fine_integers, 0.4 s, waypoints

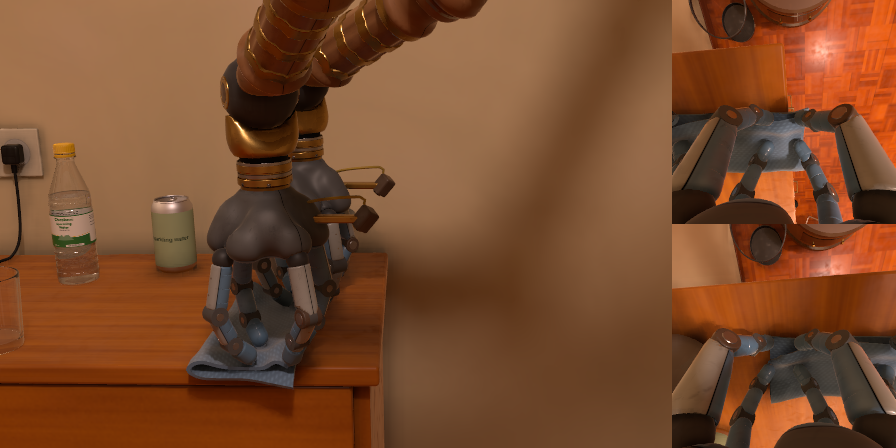R 592 -277 28, 0 0 -100, 76 65 0, 48, tips 0 -34 179, 34 0 178, 0 34 178, -33 0 178. L 607 -91 28, -1 0 -100, -65 76 1, 50, tips 0 35 179, 34 0 179, 0 -35 178, -35 0 179. Camera 456 726 369, 9 -97 -24, -100 -9 -3
59238,-27696,2806,-13061,-28557,-27,4842,0,-3370,17880,3371,37,17842,-2,3432,17843,-3306,19,17822,60670,-9125,2816,10852,-29428,-54,4964,0,3454,17860,3418,23,17853,-39,-3470,17848,-3468,-9,17869

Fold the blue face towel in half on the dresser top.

59251,-27785,2815,-13060,-28559,-19,5035,0,-3461,17875,3477,-47,17860,-17,3573,17855,-3389,30,17876,60690,-8965,2804,10853,-29424,-44,5001,0,3443,17886,3442,23,17846,7,-3509,17847,-3513,-30,17876
